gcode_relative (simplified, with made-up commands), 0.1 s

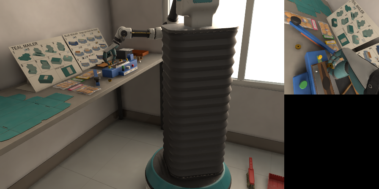R 450 -386 867, -1 -1 -100, 99 12 -1, 13, tips 15 34 123, 23 62 125, 5 62 124, -10 43 56, -22 42 51. Base. Camera 397 1229 1277, -9 -92 -38, -99 12 -5

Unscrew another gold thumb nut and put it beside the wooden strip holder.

G91 G1 X0.0 Y0.0 Z0.0 A-0.1 B0.3 C9.4 S0.0
M100 (thumb) -1.4 -5.1 3.1
M100 (index) 0.6 2.9 1.0
M100 (middle) 0.9 2.1 1.6
